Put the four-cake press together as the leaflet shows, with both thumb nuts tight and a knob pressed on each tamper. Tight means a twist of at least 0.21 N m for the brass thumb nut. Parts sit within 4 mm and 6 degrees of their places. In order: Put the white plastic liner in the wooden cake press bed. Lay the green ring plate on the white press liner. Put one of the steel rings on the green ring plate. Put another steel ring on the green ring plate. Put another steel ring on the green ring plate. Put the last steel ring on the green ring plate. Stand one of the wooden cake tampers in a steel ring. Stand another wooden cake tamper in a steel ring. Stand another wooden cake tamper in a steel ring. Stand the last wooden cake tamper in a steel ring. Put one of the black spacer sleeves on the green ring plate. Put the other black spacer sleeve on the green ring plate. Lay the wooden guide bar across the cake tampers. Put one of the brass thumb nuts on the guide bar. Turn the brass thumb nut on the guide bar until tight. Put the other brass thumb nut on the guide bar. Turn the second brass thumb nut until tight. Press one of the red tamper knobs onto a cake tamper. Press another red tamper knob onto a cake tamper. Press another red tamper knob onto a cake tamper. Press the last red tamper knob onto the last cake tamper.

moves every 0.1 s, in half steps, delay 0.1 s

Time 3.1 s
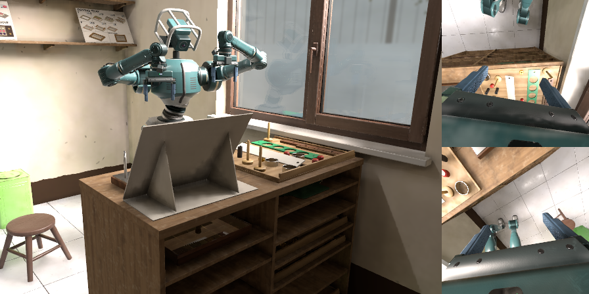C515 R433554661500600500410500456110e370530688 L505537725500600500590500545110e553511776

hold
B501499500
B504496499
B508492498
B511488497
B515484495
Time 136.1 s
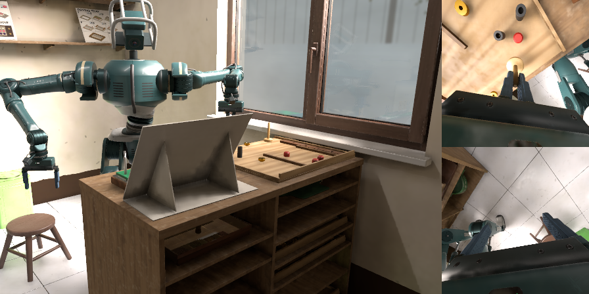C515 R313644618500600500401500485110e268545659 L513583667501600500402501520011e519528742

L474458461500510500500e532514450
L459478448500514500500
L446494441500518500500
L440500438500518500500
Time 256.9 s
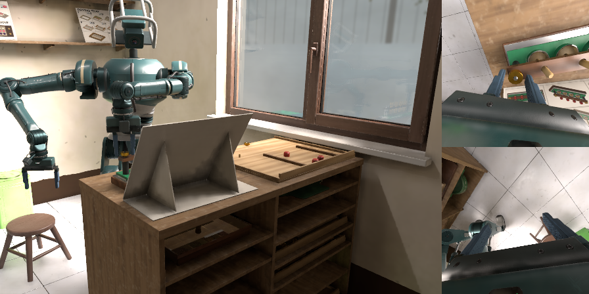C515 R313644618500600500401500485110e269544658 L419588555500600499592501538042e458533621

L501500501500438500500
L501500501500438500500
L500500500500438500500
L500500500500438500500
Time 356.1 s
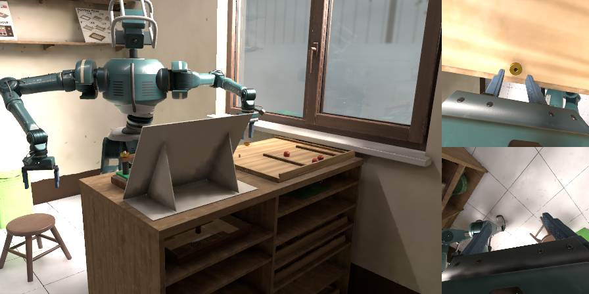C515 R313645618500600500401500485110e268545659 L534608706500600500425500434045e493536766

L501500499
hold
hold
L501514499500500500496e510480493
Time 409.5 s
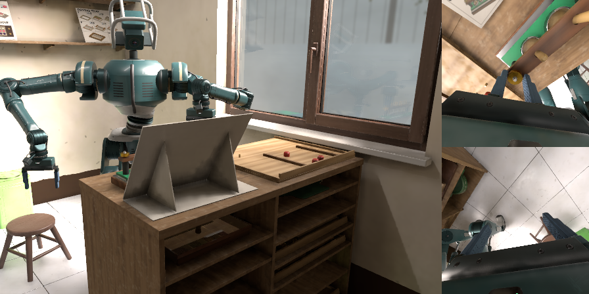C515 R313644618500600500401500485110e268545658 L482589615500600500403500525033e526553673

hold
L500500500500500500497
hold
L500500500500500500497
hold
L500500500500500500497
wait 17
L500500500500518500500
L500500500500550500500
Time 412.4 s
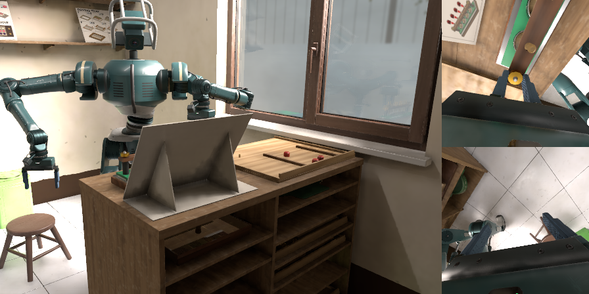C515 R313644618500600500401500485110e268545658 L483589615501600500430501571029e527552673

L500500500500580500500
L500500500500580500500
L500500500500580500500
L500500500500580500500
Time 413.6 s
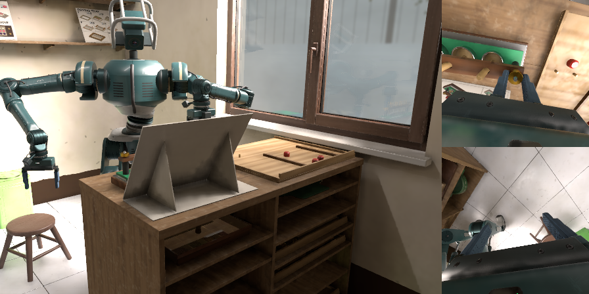C515 R313644618500600500401500485110e268545658 L482589615500600499585501552028e527551673

L499500501500580500500
L499500499500580500497
L499500499500580500500
L499500499500564500500
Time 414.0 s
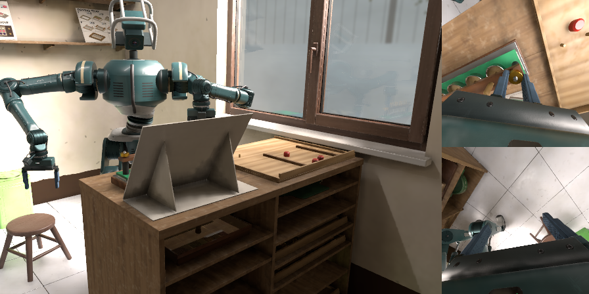C515 R313644618500600500401500485110e268545658 L482589615499600500600501496027e527551673

L500500500500532500500
hold
hold
L500500500500500500518
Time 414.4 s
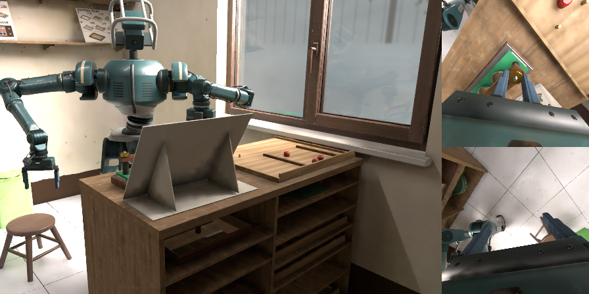C515 R313644618500600500401500485110e268545658 L482589615499600500597501475027e527550673

hold
hold
hold
hold
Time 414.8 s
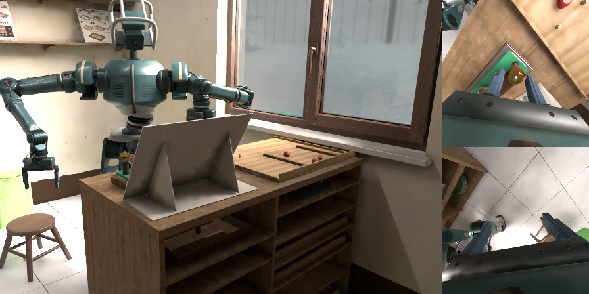C515 R313644618500600500401500485110e268545658 L482589615499600500597501475045e527550673

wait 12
L500500500500486500500
L500500500500462500500
L500500500500444500500
L500500500500438500500
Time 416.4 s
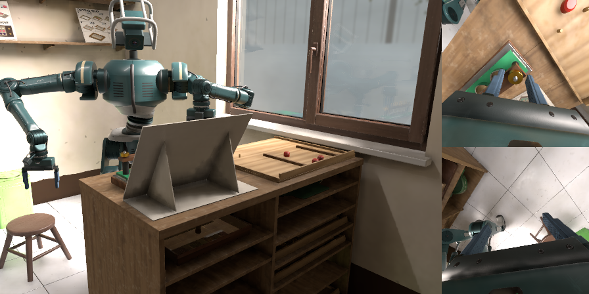C515 R313644618500600500401500485110e268545658 L482589615499600500599501487045e527551673

L500500500500438500500
L499500501500438500500
L499500501500438500500
L500500500500438500500
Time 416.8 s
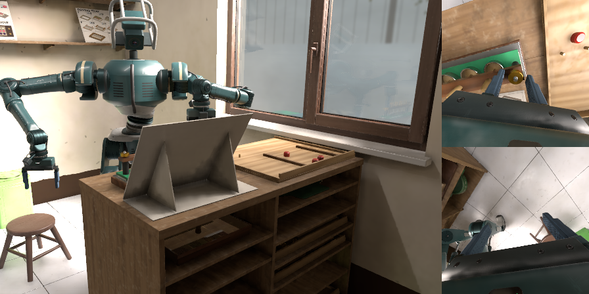C515 R313644618500600500401500485110e268545658 L482589615500600499594501533045e527551673

L503500500500438500500
L503500500500438500500
L500500500500438500500
L499500501500438500500
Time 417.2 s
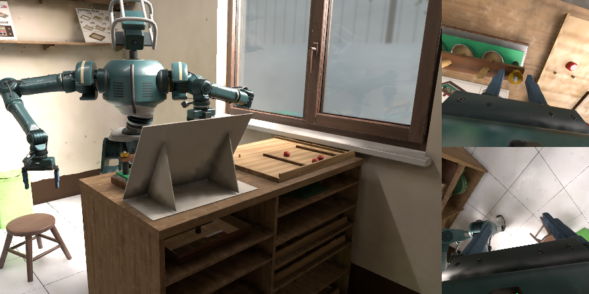C515 R313644618500600500401500485110e268545658 L482589615500600499565501576045e527552673

L500500500500438500500
L500500500500438500500
L500500500500438500500
L500500500500438500500
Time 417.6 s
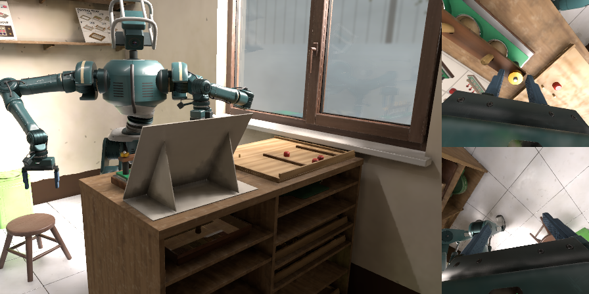C515 R313644618500600500401500485110e268545658 L482589615500600499524500597045e527552673

L501500499500438500500
L501500499500438500500
L500500500500438500500
L500500500500438500500
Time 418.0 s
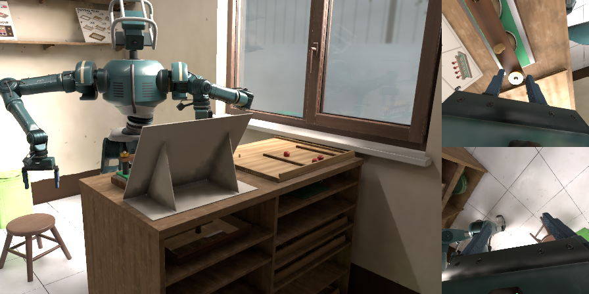C515 R313644618500600500401500485110e268545658 L482589615500600500478500597045e526553673

L500500500500438500500
L499500501500438500500
L497500500500440500500
L499500499500440500500
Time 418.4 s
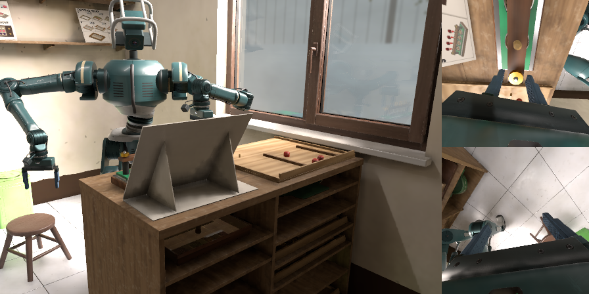C515 R313644618500600500401500485110e268545658 L482589615500600500441500581045e526554672

L500500500500438500500
L501500501500438500500
L500500500500438500500
L500500500500452500500
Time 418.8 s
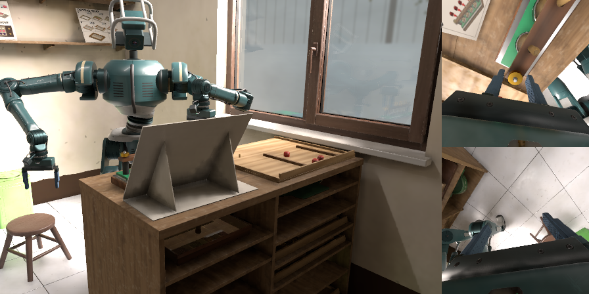C515 R313644618500600500401500485110e268545658 L482589615500600500409500541045e526554672

L499500501500476500500
hold
hold
hold
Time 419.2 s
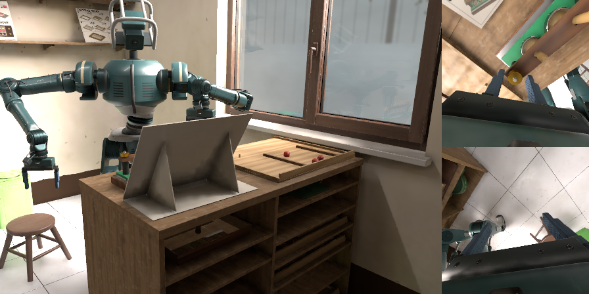C515 R313644618500600500401500485110e268545658 L482589615500600500403500525045e526555672

hold
L503500500
hold
L500500500
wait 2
L500500500500500500497
hold
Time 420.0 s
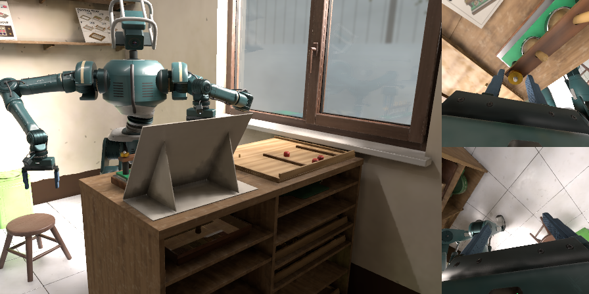C515 R313644618500600500401500485110e268545658 L483589615500600500403500525045e526554672

L500500500500500500497
L500500500500500500497
L500500500500500500497
L500500500500500500497
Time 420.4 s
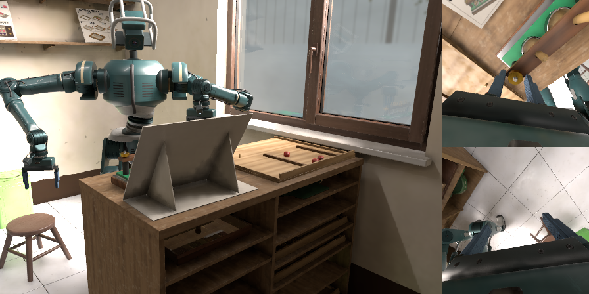C515 R313644618500600500401500485110e268545658 L483589615500600500403500525039e526554672

L500500500500500500497
L500500500500500500497
L500500500500500500497
L500500500500500500497
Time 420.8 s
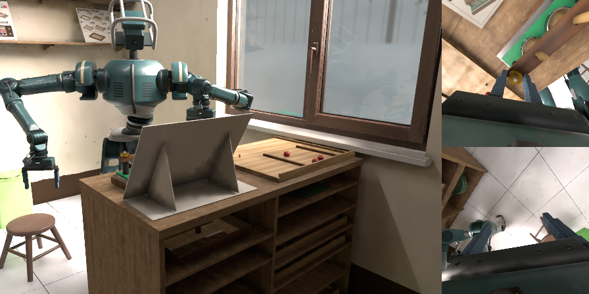C515 R313644618500600500401500485110e268545658 L483589615500600500403500525033e526554672

L500500500500500500497
L500500500500500500497
L500500500500500500497
L500500500500500500497
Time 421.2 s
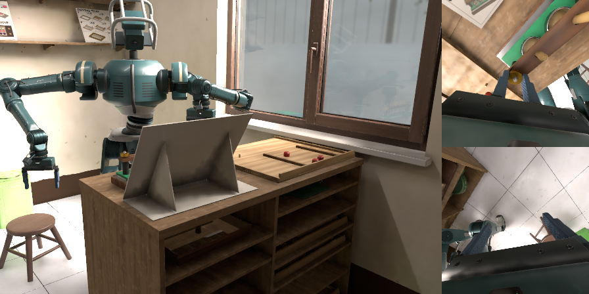C515 R313644618500600500401500485110e268545658 L482589615500600500403500525027e526554672

hold
L500500500500500500497
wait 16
L500500500500518500500
L500500500500550500500
L500500500500572500500
L500500500500580500500
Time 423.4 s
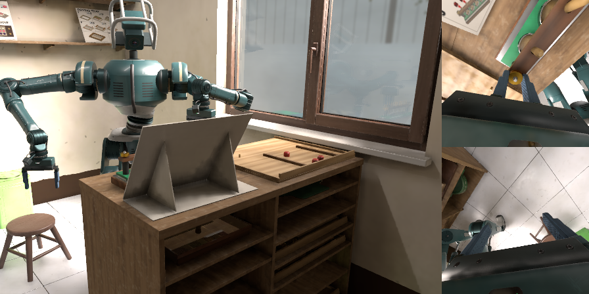C515 R313644618500600500401500485110e268545658 L482589615500600500416500554027e526554672

L500500500500580500500
L500500500500582500500
L500500500500570500500
L500500500500548500500
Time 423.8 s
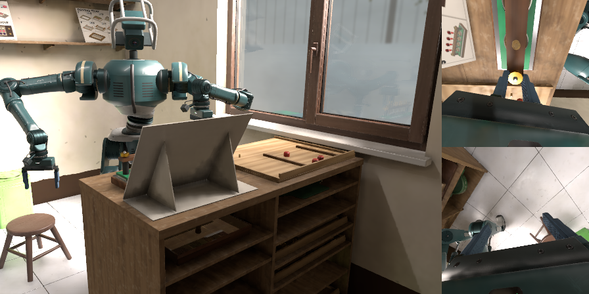C515 R313644618500600500401500485110e268545658 L482589615500600500453500588027e526554672

L500500500500532500500
L500500500500528500500
L500500500500528500500
L500500500500528500500
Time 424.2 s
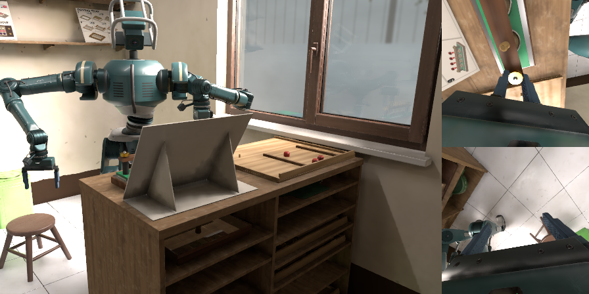C515 R313644618500600500401500485110e268545658 L482589615500600500479500598027e526553673

L500500500500528500500
L500500500500528500500
L500500500500526500500
L500500500500490500500
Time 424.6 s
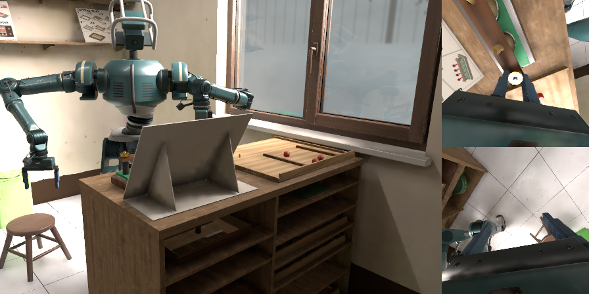C515 R313644618500600500401500485110e268545658 L482589615500600500498500600027e526553673

hold
hold
hold
hold
L500500500500500500518
